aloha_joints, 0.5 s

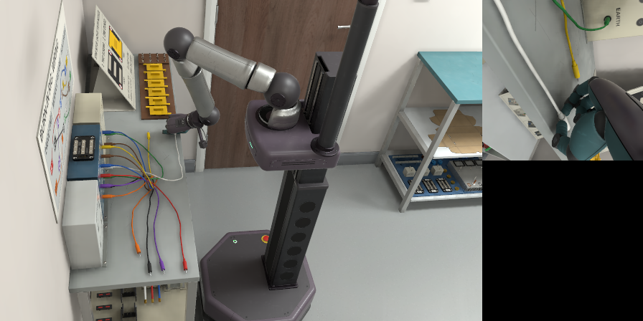R joints 25 77 -18 117 -6 -64 -32, 367 -305 4, 2 -62 -79, 100 4 -1, 1, tips 18 35 106, 18 58 107, 7 44 64, -10 41 57, -21 41 52. Torso joints 858. Base. Camera 494 1208 1295, -20 -70 -68, -98 17 11
[0.441, 1.343, -0.310, 2.042, -0.099, -1.116, -0.561, 0.01, 0.018, 0.035, 0.106, 0.018, 0.058, 0.107, 0.007, 0.044, 0.064, -0.010, 0.041, 0.057, -0.021, 0.041, 0.052, 0.858, 0.000, 0.000, 0.000]

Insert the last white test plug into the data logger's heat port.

[0.346, 1.214, -0.426, 2.056, -0.398, -1.045, -0.650, 0.00, 0.018, 0.038, 0.104, 0.019, 0.054, 0.105, 0.007, 0.044, 0.063, -0.010, 0.044, 0.056, -0.021, 0.042, 0.051, 0.858, 0.000, 0.000, 0.000]
